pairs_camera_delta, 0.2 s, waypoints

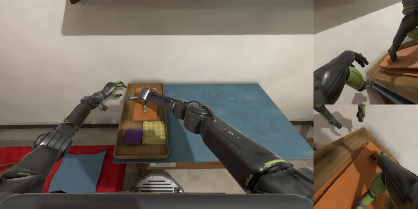R -90 -7 814, 0 62 78, -17 -77 61, 96, tips 15 -37 106, 21 130 107, 4 130 108, -13 131 104, -31 124 85. L -240 -95 801, 44 0 90, -43 88 22, 50, tips 15 -15 125, 24 -79 125, 6 -79 125, -10 -40 67, -22 -39 59. Base. Head 0 51. Camera 1412, 0 -62 -78

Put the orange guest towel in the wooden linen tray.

R: position x=+0 y=+6 z=+8 rotation rx=+0.1 ry=+0.0 rz=+0.0 thumb thumb_x=+0 thumb_y=+0 thumb_z=+0 index index_x=+0 index_y=+0 index_z=+0 middle middle_x=+0 middle_y=-1 middle_z=+1 ring ring_x=+0 ring_y=-1 ring_z=+0 little little_x=+0 little_y=+1 little_z=-1 | L: position x=+0 y=+0 z=+0 grip=-1 thumb thumb_x=+0 thumb_y=+0 thumb_z=+0 index index_x=+0 index_y=+0 index_z=+0 middle middle_x=+0 middle_y=+1 middle_z=+0 ring ring_x=+0 ring_y=+0 ring_z=+0 little little_x=+0 little_y=+0 little_z=+0 | base forward=+0 left=+0 turn_left=+0.0 | head pan=+0.0 tilt=-0.1
